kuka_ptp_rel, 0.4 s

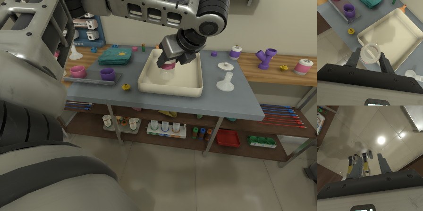R joints 123 52 -96 91 -69 110 -137, 431 -277 273, 0 0 -100, -2 -100 0, 42. L joints 119 48 -114 111 74 -108 126, 453 332 176, 21 64 -74, 95 -31 0, 52. Torso joints 377. Base. Head 42 43. Camera 101 56 395, 54 49 -68, 67 -74 0

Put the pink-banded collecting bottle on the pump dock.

R: PTP_REL {A1 -0.07, A2 -0.06, A3 -0.03, A4 -0.15, A5 -0.05, A6 0.00, A7 -0.11}
L: PTP_REL {A1 -0.11, A2 -0.20, A3 0.02, A4 -0.41, A5 -0.02, A6 0.10, A7 -0.20}
L: GRIP(41.9)
SET_base({forward -66.3, left -5.0, turn_left 7.93})
